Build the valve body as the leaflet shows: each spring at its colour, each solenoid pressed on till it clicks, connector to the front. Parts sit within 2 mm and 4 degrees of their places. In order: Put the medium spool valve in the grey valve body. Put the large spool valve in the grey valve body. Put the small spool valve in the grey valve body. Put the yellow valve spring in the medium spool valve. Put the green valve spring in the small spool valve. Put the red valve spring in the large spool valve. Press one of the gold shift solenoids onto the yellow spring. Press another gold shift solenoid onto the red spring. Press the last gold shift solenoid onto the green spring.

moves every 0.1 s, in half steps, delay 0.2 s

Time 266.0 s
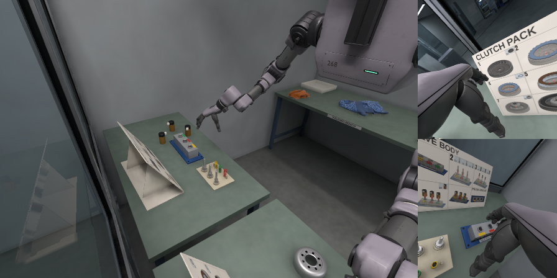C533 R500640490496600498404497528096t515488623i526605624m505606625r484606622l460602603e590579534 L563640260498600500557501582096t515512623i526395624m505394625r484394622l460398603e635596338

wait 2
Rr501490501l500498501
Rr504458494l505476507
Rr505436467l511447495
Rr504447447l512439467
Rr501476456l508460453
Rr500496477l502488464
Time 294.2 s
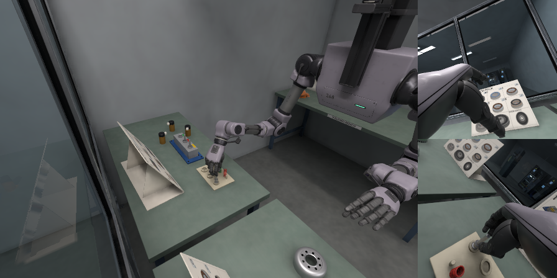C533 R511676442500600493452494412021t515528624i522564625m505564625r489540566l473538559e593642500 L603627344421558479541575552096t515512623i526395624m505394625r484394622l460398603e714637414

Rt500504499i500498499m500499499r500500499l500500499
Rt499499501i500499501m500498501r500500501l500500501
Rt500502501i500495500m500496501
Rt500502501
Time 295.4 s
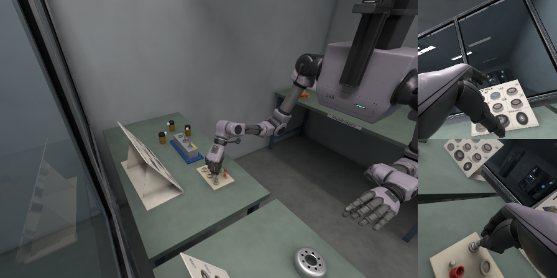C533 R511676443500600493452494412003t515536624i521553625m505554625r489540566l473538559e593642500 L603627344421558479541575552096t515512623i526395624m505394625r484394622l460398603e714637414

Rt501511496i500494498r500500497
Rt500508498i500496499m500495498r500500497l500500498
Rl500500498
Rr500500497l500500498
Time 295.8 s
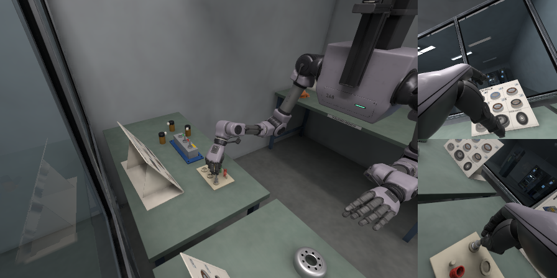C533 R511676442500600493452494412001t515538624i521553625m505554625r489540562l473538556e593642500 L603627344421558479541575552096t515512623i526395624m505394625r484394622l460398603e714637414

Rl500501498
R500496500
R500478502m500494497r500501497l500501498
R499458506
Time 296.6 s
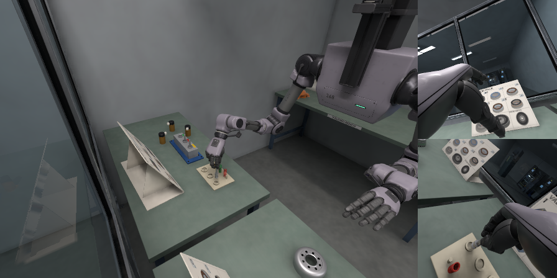C533 R511664449500600493449494414001t515538624i521553625m505554626r488541556l473539552e591641509 L603627344421557479541575551096t515512623i526395624m505394625r484394622l460398603e714637414

R475456597500520500500t501513495i500494498m500492496l500501499
R457470599500522498500
R445486597498522498500t501512496
R436496595498522500500
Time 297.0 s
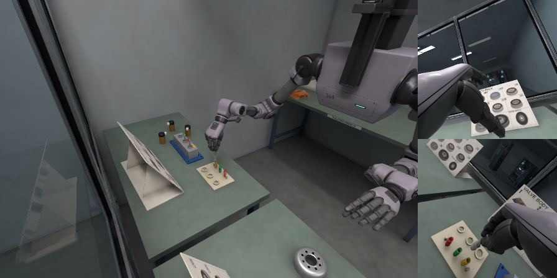C533 R507655470499600494437494423000t515538624i521553625m505554625r488543555l472540551e585628539 L603627345421558479541575551096t515512623i526395624m505394625r484394622l460398603e714637413

R436500595500524500500
R438500595500526500500
R440498594500524502500
R440496594500524502500
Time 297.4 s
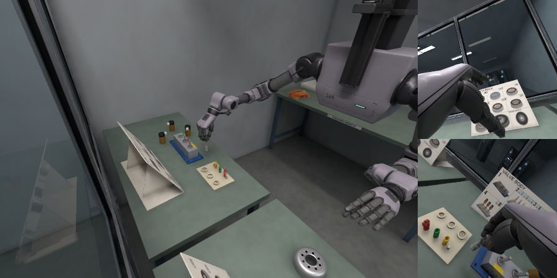C533 R494654490498600493425494435000t515538624i521552625m505554625r488543555l472540551e580609556 L603627344421557479541575552096t515512623i526395624m505394625r484394622l460398603e714637414

R436496595500524500500
R433498590500524500500
R426502585500524502500
R419502580500524502500
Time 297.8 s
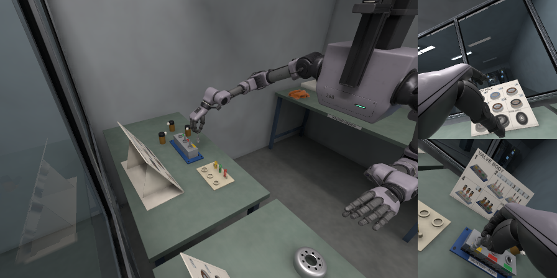C533 R481654510497600493414494449000t515538624i521552625m505554625r488543555l472540551e576597562 L603627345421557479541575552096t515512623i526395624m505394625r484394622l460398603e714637414

R411502574502522502500
R409500566502522500500
R419500552502518500500
R438502537502514502500
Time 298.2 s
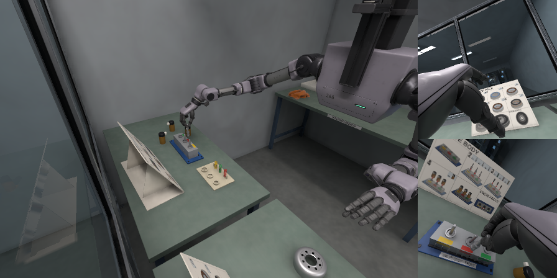C533 R463654527496600493407494464000t515538624i521552625m505554625r488543555l472540551e567604551 L603627344421558479541575552096t515512623i526395624m505394625r484394622l460398603e714637414

R462510522502510502500
R480514510
R492510502
hold
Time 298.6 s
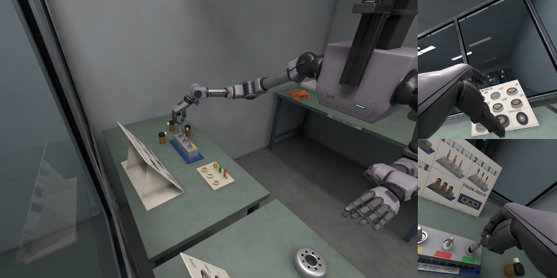C533 R453656533495600494405494471000t515538624i521552625m505554625r488543555l472540551e560606540 L603627344421557479541575552096t515512623i526395624m505394625r484394622l460398603e714637414

hold
hold
hold
R500502500
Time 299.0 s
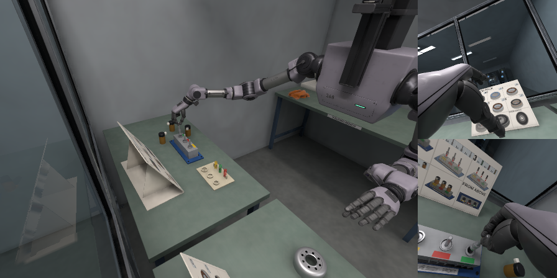C533 R453656533495600495405494471000t515538624i521552625m505554625r488543555l472540551e559606540 L603627344421558479541575552096t515512623i526395624m505394625r484394622l460398603e714637414

R500506502500502500500
R502508502500502502500
R502510502
R502510502498500502500
R500512500
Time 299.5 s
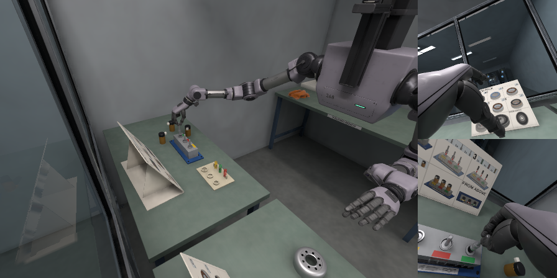C533 R454658533494600495404493471000t515538624i521552625m505554625r488543555l472540551e560607540 L603627344421558479541575552096t515512623i526395624m505394625r484394622l460398603e714637414

R498512500t500512496i500496499
R498512500
R500510500
R500510500
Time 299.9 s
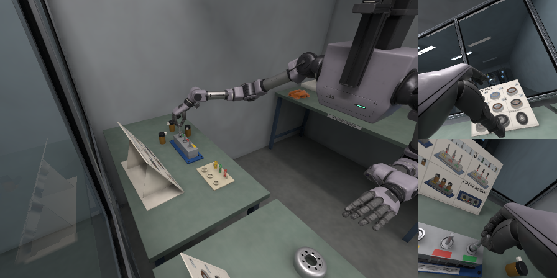C533 R453660533494600494404492471000t515538624i521552625m505554625r488543555l472540551e560608539 L603627344421558479541575551096t515512623i526395624m505394625r484394622l460398603e714637414

R500510500
R500510500
R500510500
R500510500
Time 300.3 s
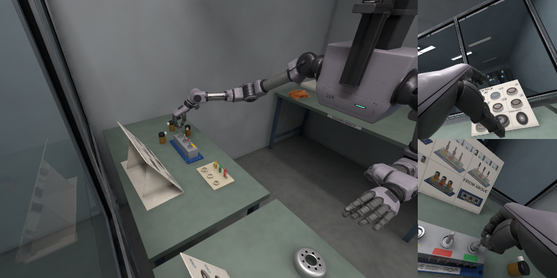C533 R453662533494600494404492471000t515538624i521552625m505555625r488543555l472540551e560609538 L603627344421558479541575551096t515512623i526395624m505394625r484394622l460398603e714637414

R498510500
R498512500
R500512500
R500512500
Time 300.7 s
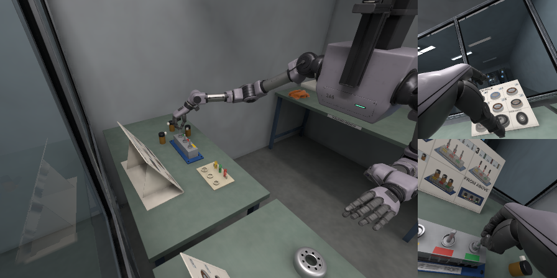C533 R453665533494600494404492471000t515538624i521552625m505555626r488543555l472540551e559609537 L603627344421558479541575552096t515512623i526395624m505394625r484394622l460398603e714637414

R500512500
R500512500
R500512500
R500512500
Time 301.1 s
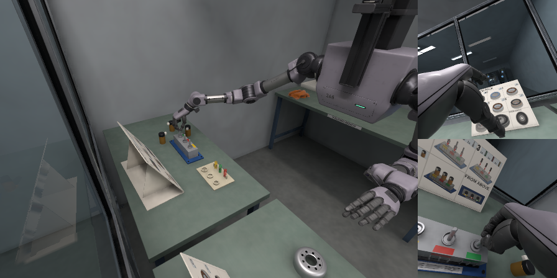C533 R453667533494600494404492471000t515538624i521552625m505554625r488543555l472540551e559610536 L603627344421558479541575552096t515512623i526395624m505394625r484394622l460398603e714637414

R500508500
hold
hold
hold
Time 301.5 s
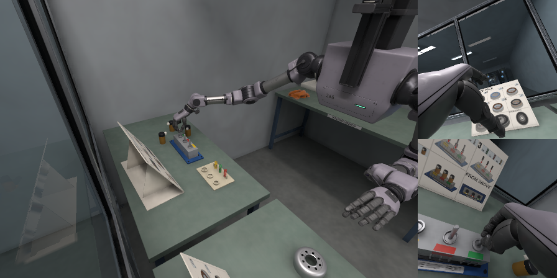C533 R454669533494600494404492471000t515538624i521552625m505555625r488543555l472540551e559610535 L603627344421558479541575552096t515512623i526395624m505394625r484394622l460398603e714637414

R500500500500504500500t500506498i500498499m500495498
Rt500501500i500499500m500499500
Rt500499500i500501500m500501500
R500500500500502500500i500501500
Rt500499500i500502500m500501500
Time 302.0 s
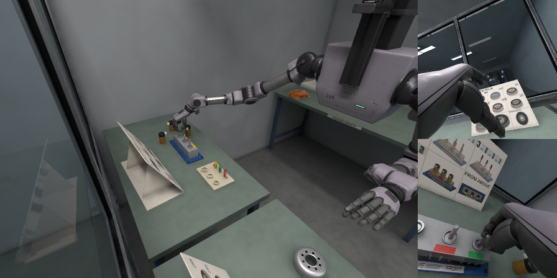C533 R453669533493600494404492473002t515537624i521553626m505555626r488543555l472540551e559611535 L603627344421558479541575552096t515512623i526395624m505394625r484394622l460398603e714637414

R500498498m500501500
R504482497498498500500t500495500i501506500m500505500
R510464490496496499500t500490500i501512500m500511499r500498505l500499504
R535464470487496495500t500488500i501513500m500512499r500499505
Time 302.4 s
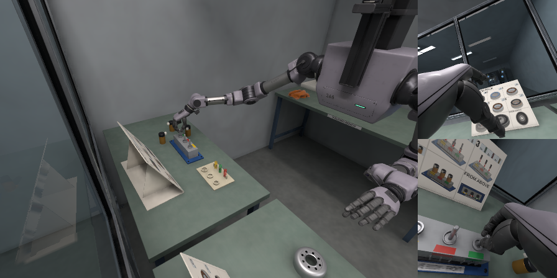C533 R454668533493600494404492474006t515535624i521555625m505558626r488543555l472540551e560611536 L603627344421557479541575551096t515512623i526395624m505394625r484394622l460398603e714637414

R560476447476500491500t500488500i501513500m500511499r500499505l500499504
R578486435469500488500t500491500i501509500m500508500r500499505l500499504
R580490432467500487500t500495500r500499505l500499504
R579492428465500487500t500499500r500499504l500499504
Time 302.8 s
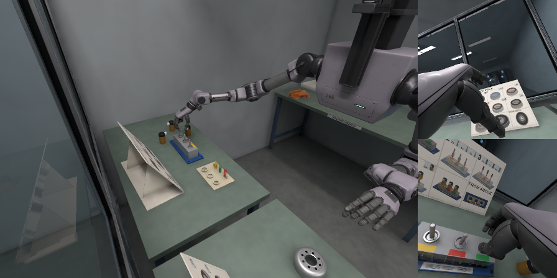C533 R462662525497598483404493474032t515523624i522569625m505570625r488542561l473539555e569608549 L603627344421558479541575551096t515512623i526395624m505394625r484394622l460398603e714637414

R581500428465502487500
R583512430465502487500r500499501l500499501
R581524430465502489500
R576536435467502488500
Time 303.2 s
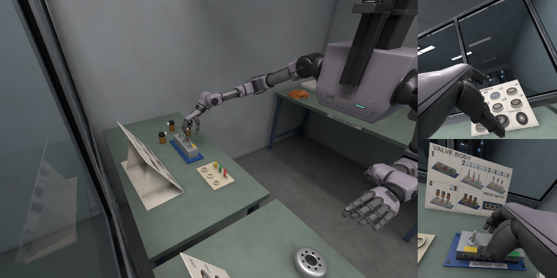C533 R479661509505591460403495476038t515520624i523573625m505573625r489541565l473538559e578602560 L603627344421557479541575552096t515512623i526395624m505394625r484394622l460398603e714637414

R576546435467502488500
R571548438469502490500
R569550441472502492500
R557544449476502493500
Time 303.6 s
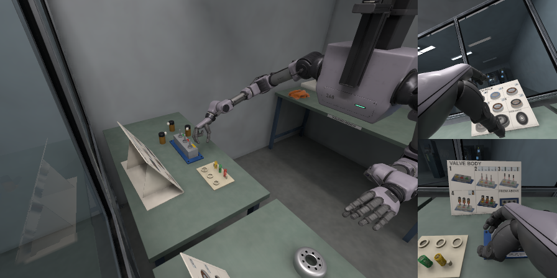C533 R497670492511577438402496479038t515520624i523573625m505573625r489540566l473537559e586608561 L603627344421558479541575552096t515512623i526395624m505394625r484394622l460398603e714637414

R545536460480500494500
R526528476489500496500
R512522489
R504514497
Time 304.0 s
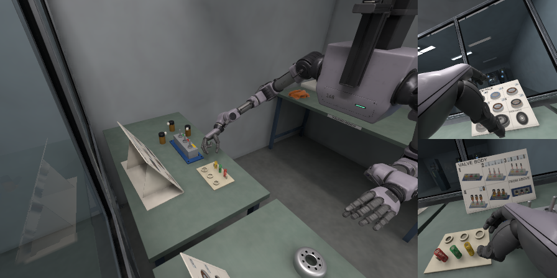C533 R506677483513568428402497480038t515520624i523573625m505573625r489540566l473537559e593617557 L603627344421558479541575552096t515512623i526395624m505394625r484394622l460398603e714637414

hold
hold
hold
R504508489t500501500i500498500m500499500
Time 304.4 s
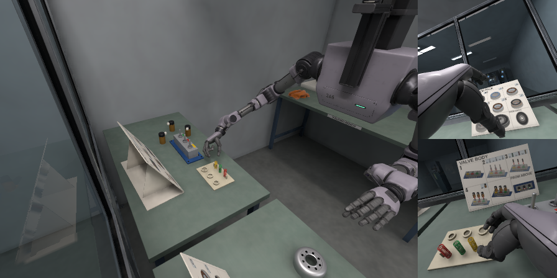C533 R507679483513567427402498480038t515520624i523573625m505573625r489540566l473537559e594618555 L603627344421557479541575552096t515512623i526395624m505394625r484394622l460398603e714637414

R508518478498498500500t500505500i500495500m500495500
R510524469
R508524468m500496500
R508526470t500503499i500497499
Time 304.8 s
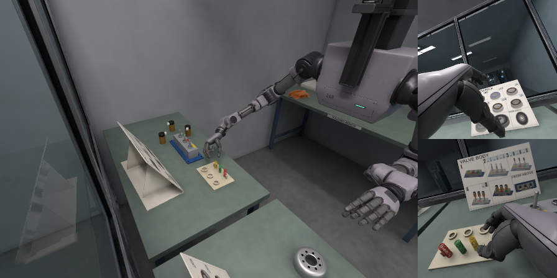C533 R508682480514567427402497479033t515523624i523570625m505571625r489540566l473537559e595623551 L603627344421558479541575552096t515512623i526395624m505394625r484394622l460398603e714637414

R506524472t500499500i500499500
R506520478t500501500i500499500m500499500
R503514487t500506499i500497500m500497499r500500498l500500499
Rt501512497i500494498m500494498r500500497l500500497
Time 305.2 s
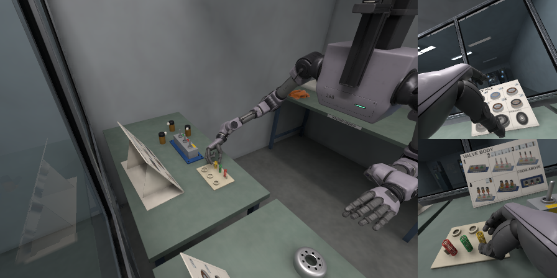C533 R510687473514567427402497479027t515526624i522567625m505568625r489540566l473537559e598629544 L603627344421558479541575552096t515512623i526395624m505394625r484394622l460398603e714637414

R500502498t500499500i500501500m500501500r500500501l500500501
Rr500500502l500500501
Rl500500502
hold
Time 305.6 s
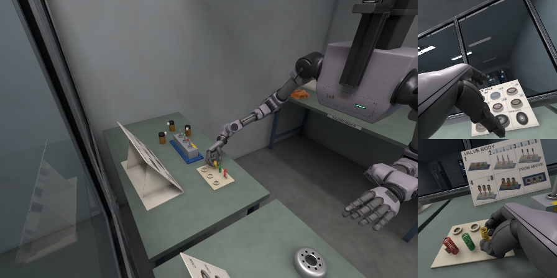C533 R510688472514567427402497479019t516531623i522565624m505565624r489540565l473537558e598630543 L603627344421558479541575552096t515512623i526395624m505394625r484394622l460398603e714637414

hold
hold
hold
Rt500502500i500498500m500498500
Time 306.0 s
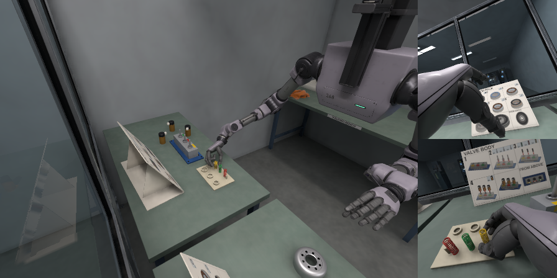C533 R510688472514567427402497479027t515526624i522567625m505568625r489540566l473537559e598630543 L603627344421558479541575552096t515512623i526395624m505394625r484394622l460398603e714637414

Rt500504500i500496500m500496500
Ri500496500m500496500
Ri500495500m500496500
Rt500503500i500495500m500496500
Ri500495500m500496500
Rt500503500i500495500m500496500
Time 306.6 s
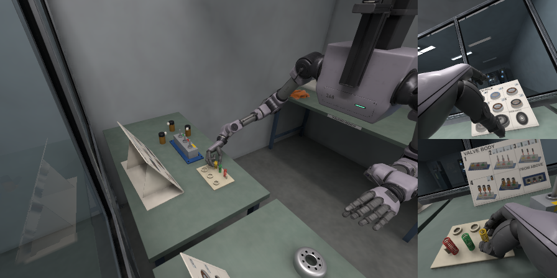C533 R510688472514567427402497479017t515530624i522562625m505563625r489540566l473537559e598630543 L603627344421558479541575552096t515512623i526395624m505394625r484394622l460398603e714637414

Rt500503500i500495500m500496500
Rt500498500i500499500m500496500
Rm500495500
Ri500501499m500495500
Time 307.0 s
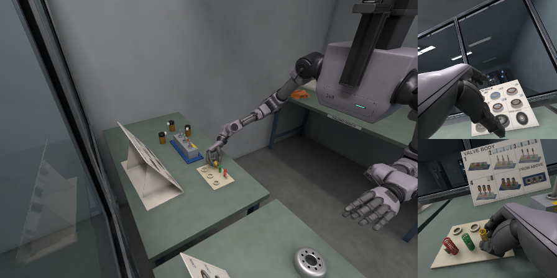C533 R510688472514567427402497479012t515531624i521558626m505558625r489540566l473537559e598630543 L603627344421558479541575552096t515512623i526395624m505394625r484394622l460398603e714637414

Rt500501500i500498500m500500499
Rt500507499i500496499m500500499r500500499l500500499
Rr500500497l500500498
Rm500498500l500500497
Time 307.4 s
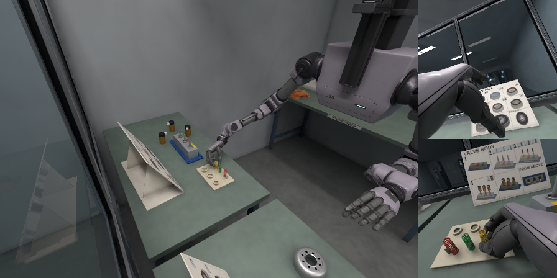C533 R510688472514567427402497479012t515530624i521557626m505556625r489540566l473537559e598630543 L603627344421558479541575552096t515512623i526395624m505394625r484394622l460398603e714637414

Rt501506499i500496499m500497499r500500497
Rt501507499i500495499r500500497l500500498
Rt501507498m500497498l500500498
Rt501508498i499494498m500496499r500500497l500500498
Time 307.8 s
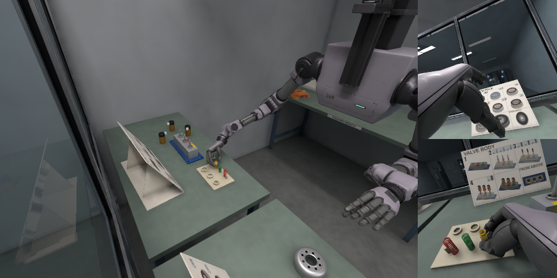C533 R510688472514567427402497479010t515531624i521557626m505556625r489540562l473537556e598630543 L603627344421558479541575552096t515512623i526395624m505394625r484394622l460398603e714637414

Rr500501497l500500498
hold
Rt501509498r500501498l500501498
R500494500
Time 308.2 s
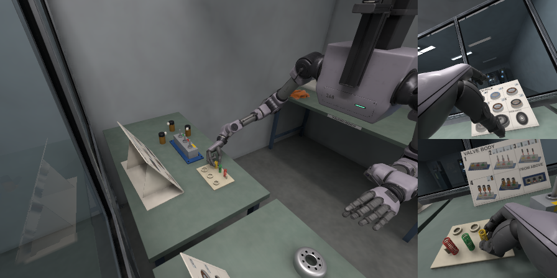C533 R510688472514567427402497479009t515531624i521556626m505555625r488541559l473537554e598630543 L603627344421558479541575552096t515512623i526395624m505394625r484394622l460398603e714637414

R498476500
R491458506500504500500r500501499l500501499
R479446519502514500500
R467442529502524500500
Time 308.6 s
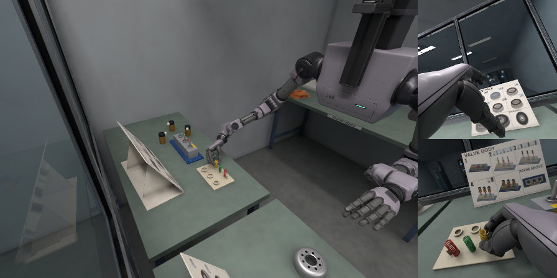C533 R509683473513567427402497480009t515531625i521556625m505555625r488541557l473539552e598628546 L603627344421557479541575552096t515512623i526395624m505394625r484394622l460398603e714637414

R457444538502532502500r500501499l500501499
R450446545502536502500t501511497i499494498m500496498
R451448547502538502500t501512497i499493498
R449448547502538500500m500495498
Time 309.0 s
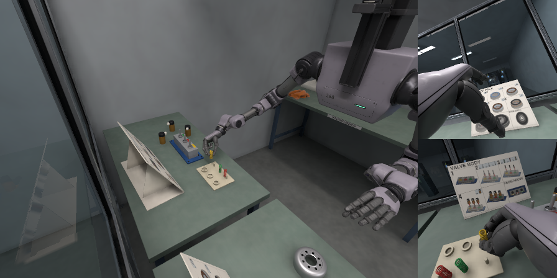C533 R500671481497569427400497501009t515531625i521556625m505555625r488543556l472540551e598624551 L603627344421557479541575551096t515512623i526395624m505394625r484394622l460398603e714637414

R446452546502538500500
R444454546504538499500
R444458546504540501500
R446468546502538502500
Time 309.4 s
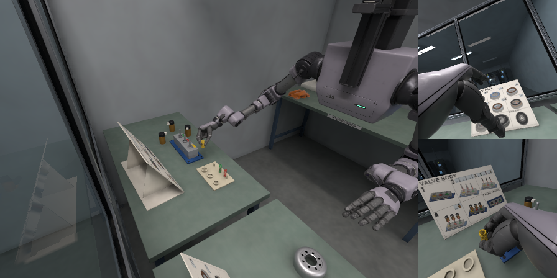C533 R488661491479570432404498528009t515531625i521556626m505555625r488543556l472540551e595619555 L603627344421557479541575551096t515512623i526395624m505394625r484394622l460398603e714637414

R448482544502538500500
R451494539504534497500
R459500531502530498500
R470504525502524500500
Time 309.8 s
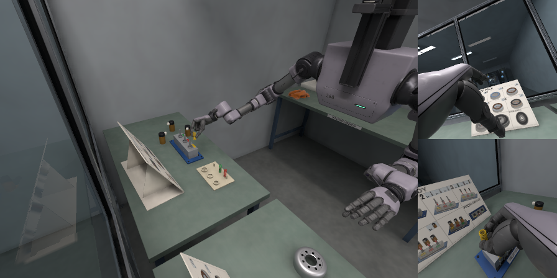C533 R477656501462572442415497552009t515531625i521556626m505555625r488543556l472540551e590620552 L603627344421557479541575552096t515512623i526395624m505394625r484394622l460398603e714637414

R481512516502516500500
R489514506
R496508501
hold
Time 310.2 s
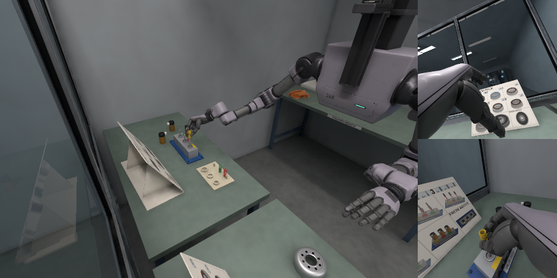C533 R472658504456572447421498562009t515531625i521556626m505555625r488543556l472540551e589624547 L603627344421557479541575552096t515512623i526395624m505394625r484394622l460398603e714637414

hold
R500502502
R498506502500502498500
R499510504
R498508502498500498500
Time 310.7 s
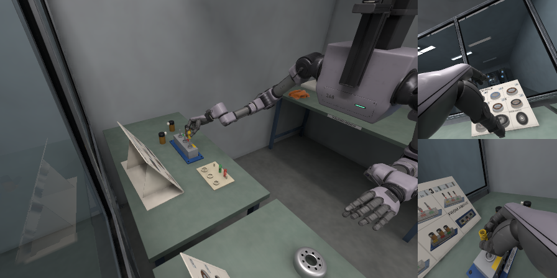C533 R472658505456573447421498562009t515531625i521556626m505555625r488543556l472540551e589624547 L603627344421557479541575552096t515512623i526395624m505394625r484394622l460398603e714637414

R498508502498500498500
R498506500
R500506498t502512496
R502508500
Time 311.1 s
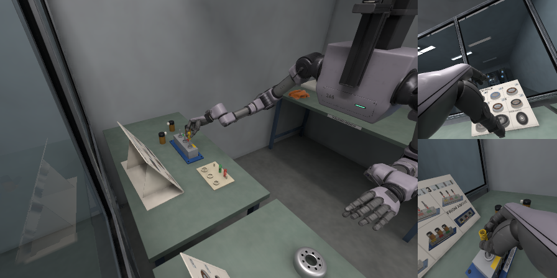C533 R472660505457573446422499562009t515531625i521556626m505555625r488543556l472540551e589624546 L603627345421558479541575552096t515512623i526395624m505394625r484394622l460398603e714637414

R502508500
R500510500
R500510500
R500510500
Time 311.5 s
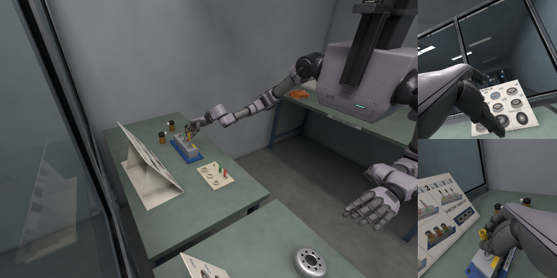C533 R472662505457573447422499562009t515532624i521556626m505554625r488543556l472540551e589625545 L603627344421558479541575552096t515512623i526395624m505394625r484394622l460398603e714637414

R500510500
R500510500
R500510500
R500512500
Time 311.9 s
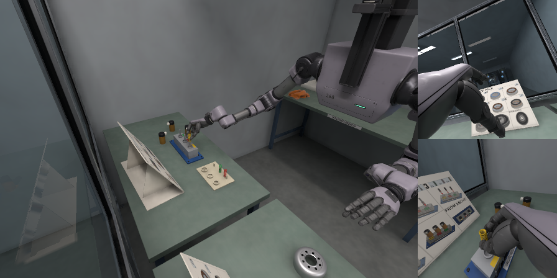C533 R472664505457573446422499562009t515532624i521556626m505554625r488543556l472540551e589626544 L603627344421558479541575552096t515512623i526395624m505394625r484394622l460398603e714637414

R500512500
R500512500
R500510502
R500510500
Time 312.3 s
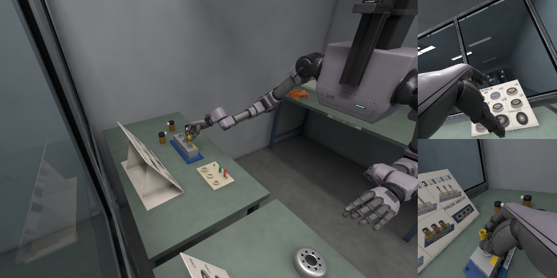C533 R472666505457573446422499562009t515532624i521556626m505554625r488543556l472540551e590628542 L603627344421558479541575552096t515512623i526395624m505394625r484394622l460398603e714637414

R500510500
R500512500
R500512500
R500510500
